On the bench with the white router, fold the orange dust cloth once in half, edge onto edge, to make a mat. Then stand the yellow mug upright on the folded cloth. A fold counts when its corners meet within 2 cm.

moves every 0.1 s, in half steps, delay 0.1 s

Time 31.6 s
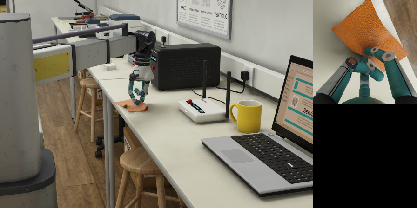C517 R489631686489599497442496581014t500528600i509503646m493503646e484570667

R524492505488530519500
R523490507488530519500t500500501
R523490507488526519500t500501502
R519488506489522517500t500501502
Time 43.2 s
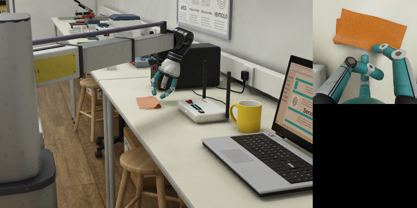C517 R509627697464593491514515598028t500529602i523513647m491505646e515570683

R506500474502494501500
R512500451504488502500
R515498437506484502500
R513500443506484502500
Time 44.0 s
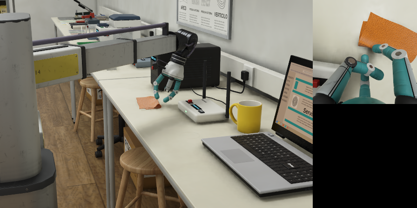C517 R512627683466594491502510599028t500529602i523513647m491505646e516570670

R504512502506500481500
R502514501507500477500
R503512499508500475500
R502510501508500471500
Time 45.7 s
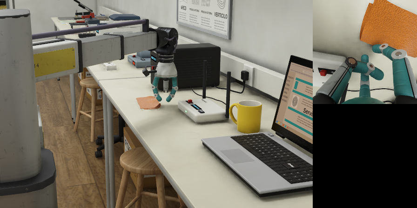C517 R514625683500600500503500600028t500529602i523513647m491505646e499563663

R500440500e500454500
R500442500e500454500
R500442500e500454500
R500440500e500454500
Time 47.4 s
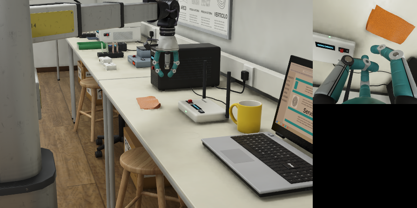C517 R516601676500600500495500600009t500503636i517510647m487507646e501540654

R532500392500462500500t500477506i509505500m489506500
R533500388500462500500t500481503i510506500m489506500
R534500391500462500500t500485501i510506500m489506500
R534500391500462500500t500487500i510506500m489506500
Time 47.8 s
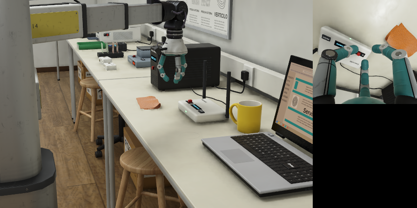C517 R523601654500600500469500595043t500471647i525515646m475514646e506540633

R534500391500462500500t500488500i511506500m489506500
R536500392498462499500t500489500i511506500m490506500
R542500394498462499500t500489500i511506500m490506500
R548500399500462500500t500489500i510506500m490506500
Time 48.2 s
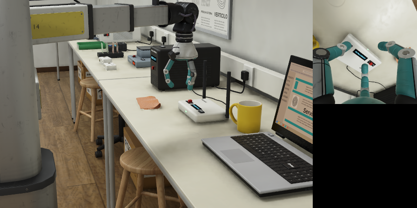C517 R530601631500600500444500583071t500456647i538522646m463521646e511540613

R557500403500462500500t500489500i510506500m489506500
R566500408500462500500t500489500i510506500m489506500
R578500422498462499500t500489500i511506500m489506500
R591500436498462499500t500490500i509505500m491505500
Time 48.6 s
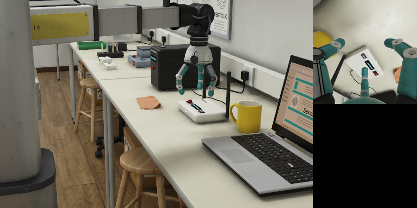C517 R542601611499600501424499565099t500442647i549529647m450528647e523540597

R604502458500462500500
R610500480500464500500
R611500504500476500500m499501500
R606500522
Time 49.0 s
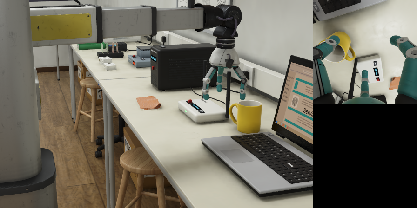C517 R564601604499600500410499543115t500434647i556533647m443532647e544540594

R587500531
R565500531499500497500
R535500521
R512500507
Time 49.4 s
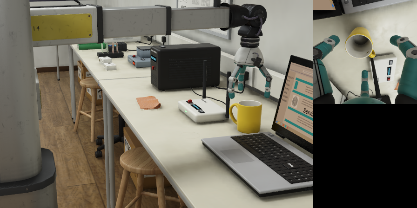C517 R580601609500600500409500541115t500434647i557533647m443533647e558540600

hold
hold
hold
R500510500e500510500
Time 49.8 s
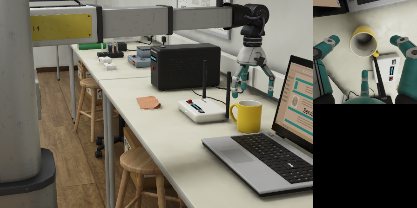C517 R581601610500600500409500541115t500434647i557533647m443533647e558540600

R500526500e500526500
R500544500e500540500
R500554500e500546500
R500558500e500548500
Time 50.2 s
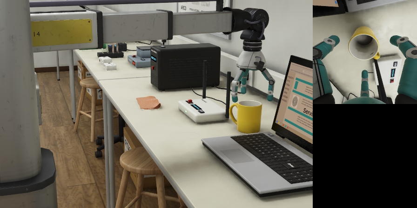C517 R581607610500600500409500541115t500434647i557533647m443533647e558547600

R500558500e500546500
R500552500e500546500
R500538500e500538500
hold
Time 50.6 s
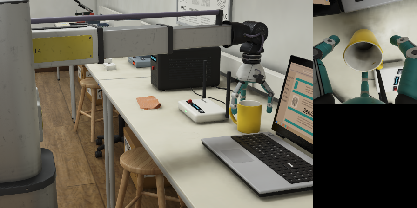C517 R581617610500600500409500541115t500434647i557533647m443533647e558557600

hold
hold
hold
hold
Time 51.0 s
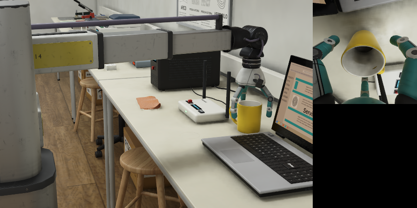C517 R581618610500600500409500541115t500435647i556532647m443533647e558557600

Rt500504500i498499500m502499500
R499500502t500506500i496498500m504498500
hold
Ri496498500m504498500
Ri496497500m504498500
Rt500501500i496497500m504498500
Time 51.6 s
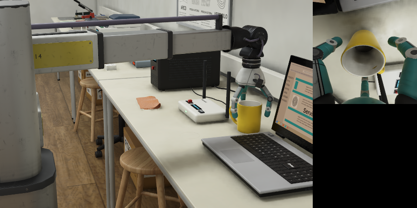C517 R581618610500600500409500541104t500440647i552530647m448530647e558557600

Rt500502500i496497500m504498500
Rt500503500i495498500m504498500
Rt500503500i495498500m504497500
Rt500503500i495498500m504497500
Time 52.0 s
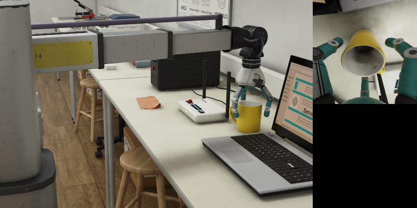C517 R581618610500600500409500541095t500443647i547527647m452528647e558557600

Rt500503500i496497500m504497500
Rt500504500i496497500m504498500
Ri496497500m504498500
Rt500503500i496498500m504498500
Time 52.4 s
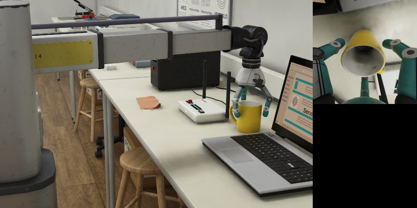C517 R581618610500600500409500541085t500447647i542524647m457525647e558557600

Rt500504500i496498500m504498500
Rt500505500i496498500m504498500
Rt500505500i496498500m504498500
Rt500505500i496498500m504497500
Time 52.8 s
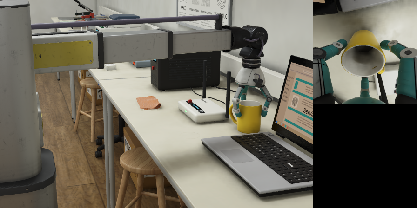C517 R581618610500600500409500541076t500451647i538522647m461523647e558557600

Rt500501500i499500500m504497500
Rt500502500i497498500m503498500
Rt500509499i489493498m511494498
Rt500516497i481489495m518490495
Rt500519496i478487493m522487493
R502500501
Rt500517497
hold
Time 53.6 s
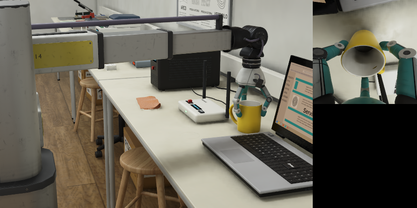C517 R581618610500600500409500541071t500454646i536521646m464522646e558557600

R499498502
hold
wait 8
R500498500
R500486500e501486498
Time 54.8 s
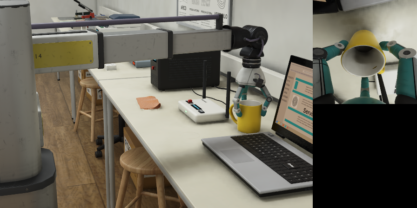C517 R581618610500600500409500541071t500454646i536521646m464522646e558557600

R500468500e501470498
R500452500e501456498
R498446499e501452498
R498450499e501452498
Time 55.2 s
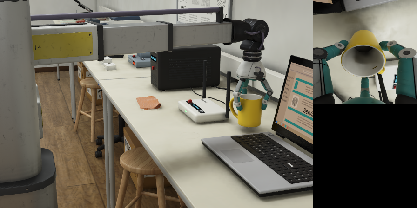C517 R581610610500600500409500541071t500454646i536521646m464522646e558549600

R500462500e501464498
R500482500
hold
hold
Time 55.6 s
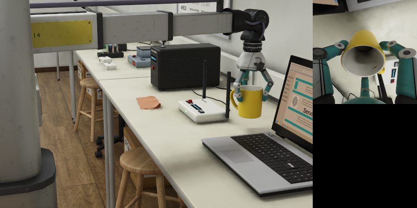C517 R581606610500600500409500541071t500454646i536521646m464522646e558544600

hold
R496498498
R476498490
R451498482
R422500474i479486493m520487494
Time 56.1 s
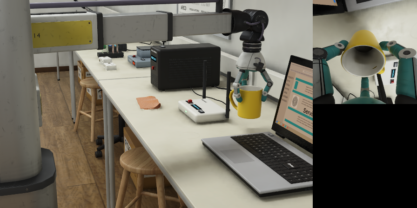C517 R578606609500600500409500541071t500454646i536521646m464521646e553544598

R405500474
R393500482
R391498492
R393500508
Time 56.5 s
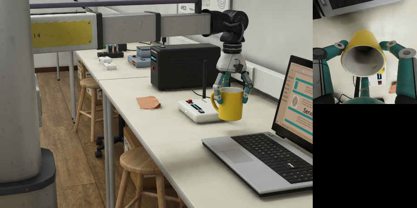C517 R558606605500600500409500541071t500454646i536521646m464521647e533544594

R395500524
R400500543
R405498556
R415498569
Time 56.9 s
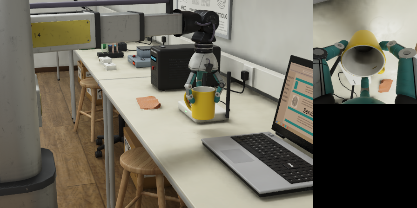C517 R537606611501600500409501541071t500454646i536521646m464521647e513544600

R426500580
R436500588
R442500593
R448500595
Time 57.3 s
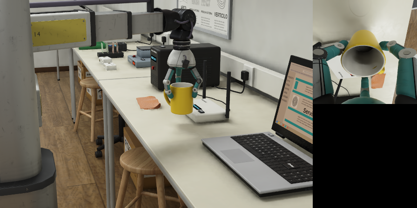C517 R522606628500600500409501541071t500454646i536521646m464521647e501544615

R454500600
R458500602
R462498603
R462498603
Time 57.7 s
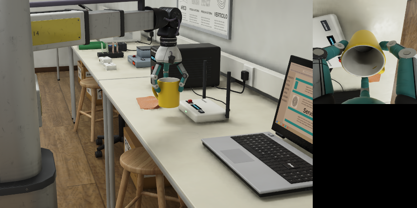C517 R513606649500600500409500541071t500454646i536521646m464521647e495544633

R464500604
R462500603
R462500603
R463498600
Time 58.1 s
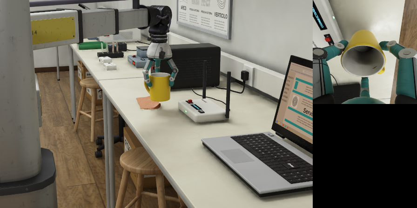C517 R505606671500600500409500541071t500454646i536521646m464521647e489544653

R467500595
R472500577
R478500558
R488500530
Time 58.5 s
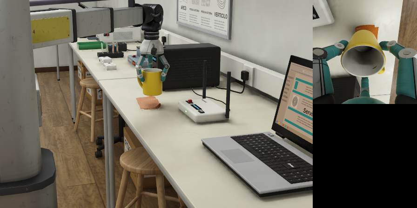C517 R499606689500600500409500541071t500454646i536521646m464521647e485544669

hold
hold
hold
hold
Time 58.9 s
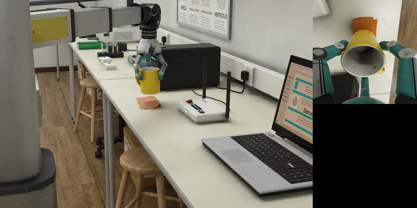C517 R498606691500600500409500541071t500454646i536521646m464521647e484544670

R500510500e502512501
R500526500e502528501
R500544500e502540501
R500550500e500546500
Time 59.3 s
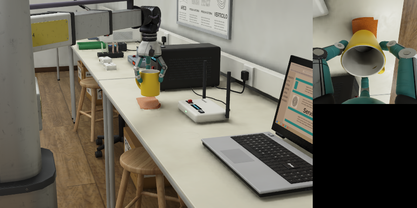C517 R498610691500600500409500541071t500454646i536521646m464521647e485549670

R500548500e500548500
R500536500e500538500
Re500520500
hold
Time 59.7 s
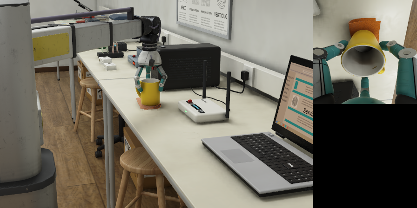C517 R498618691500600500409500541071t500453646i536521646m463521646e485556670

hold
Ri480485493
R500502500t500513498i485489496m515490496
Rt500504499i495496499m505496499
Rt500499500i500501500m499500500
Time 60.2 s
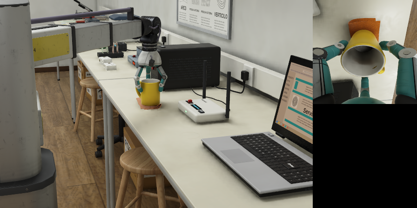C517 R498618691500600500409500541071t500453646i536521646m463521647e485556670

hold
Ri500501500m499501500
Rt500499500i501500500
Rt500498500i503501500m498502500
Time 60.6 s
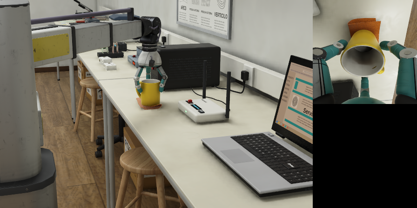C517 R498618691500600500409500541076t500451646i537522646m461522647e485556670

Rt500494500i508504500m493505500
Rt500491500i511506500m490506500
Rt500491500i511506500m490506500
Rt500495500i507504500
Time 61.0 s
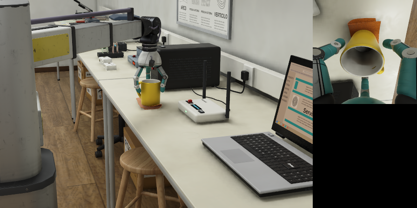C517 R498618691500600500409500541095t500442647i547527647m453528647e485556670

Rt500499500m497501500
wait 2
R500496500
R500484500e500484500
R500468500e500468500
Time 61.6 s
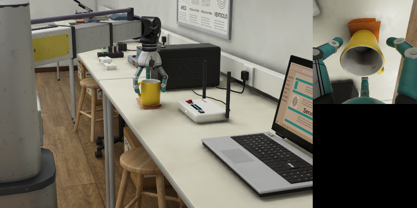C517 R498617691500600500409500541100t500441647i550529647m450529647e485555670

R500452500e500458500
R500442500e500454500
R500440500e500452500
R500440500e500454500
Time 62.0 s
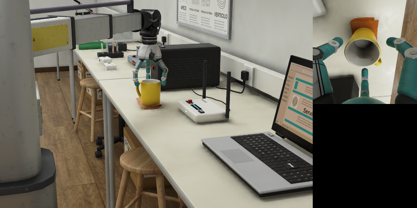C517 R498608691500600500409500541101t500441647i550529647m450529647e485546670

R500440500e500454500
R500442500e500454500
R500442500e500454500
R500450500e500454500
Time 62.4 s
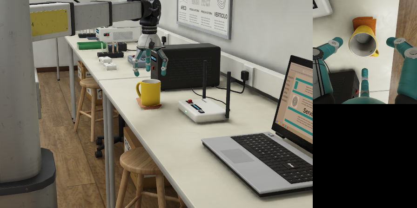C517 R498598691500600500409500541101t500441647i550529647m450529647e485536670

R500464500e500464500
hold
hold
hold
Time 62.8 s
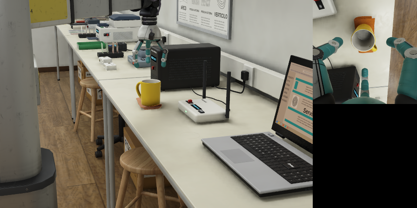C517 R498593691500600500409500541101t500441647i550529647m450529647e485531670

hold
hold
hold
hold
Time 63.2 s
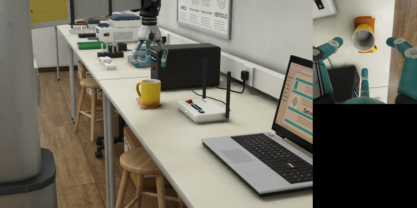C517 R498593691500600500409500541101t500441647i550529647m450529647e485531670

hold
hold
hold
hold
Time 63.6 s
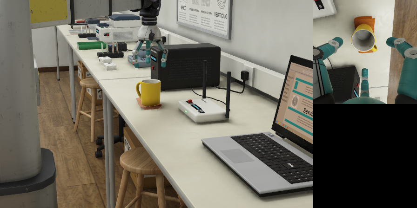C517 R498593691500600500409500541101t500441647i550529647m450529647e485531670

done
